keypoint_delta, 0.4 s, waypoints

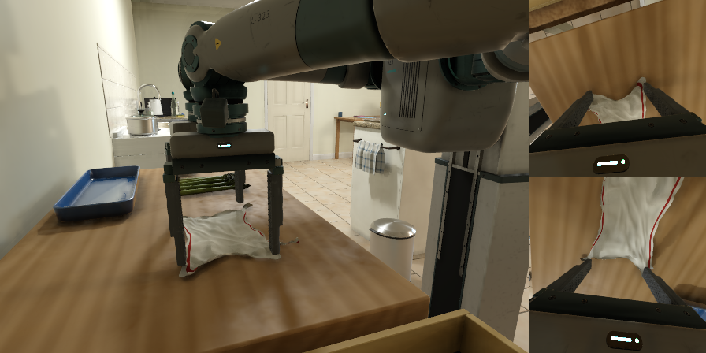R -119 207 623, 0 100 0, -90 0 -43, 122. L -54 207 408, 1 100 0, -98 1 -20, 120. Base. Camera 235, 0 24 97, 100 2 0

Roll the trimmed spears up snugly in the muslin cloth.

R526494495470501531529501469 L478496497504499542492500457 B500500500
